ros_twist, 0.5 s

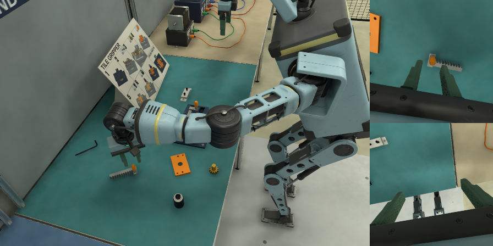R 409 -139 256, 0 0 -100, 0 -100 0, 110. L 591 545 86, 0 0 -100, 81 59 0, 35. Base. Camera 176 1073 880, 26 -66 -70, -95 -30 -7

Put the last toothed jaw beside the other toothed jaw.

right_twist: {linear: {x: 0.000, y: 0.000, z: 0.000}, angular: {x: 0.00, y: 0.00, z: 0.00}}
right_gripper: {position: 0.110}
left_twist: {linear: {x: 0.000, y: 0.004, z: -0.079}, angular: {x: 0.02, y: 0.00, z: 0.02}}
left_gripper: {position: 0.035}
cmd_vel: {linear: {x: 0.000, y: 0.000}, angular: {z: 0.000}}
